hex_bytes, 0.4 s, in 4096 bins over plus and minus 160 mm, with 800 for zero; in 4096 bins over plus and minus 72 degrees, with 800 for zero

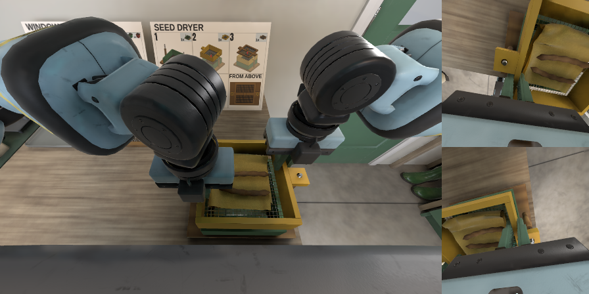R 136 306 174, 0 100 0, 100 0 -1, 9. L -38 303 111, -1 100 0, 100 1 -1, 9. Base. Head 0 54. Camera 448, 0 81 59, 100 0 0

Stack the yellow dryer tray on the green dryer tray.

7F7804873800800800FFF80F80486F800800800FF1800800800800800
